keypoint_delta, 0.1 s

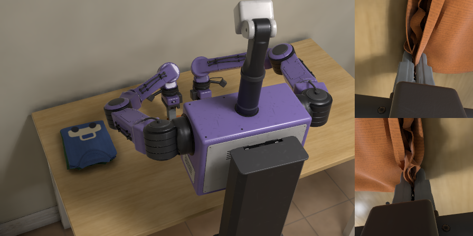R 147 1439 1484, 9 96 -28, -29 29 91, 8. L 20 1439 1444, 9 96 -27, 30 -29 -91, 7. Base. Camera 1466, 2 70 71, 100 -3 0

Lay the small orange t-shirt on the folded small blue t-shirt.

R500485497501503506503500498 L500485498499501503501499495 B500500500
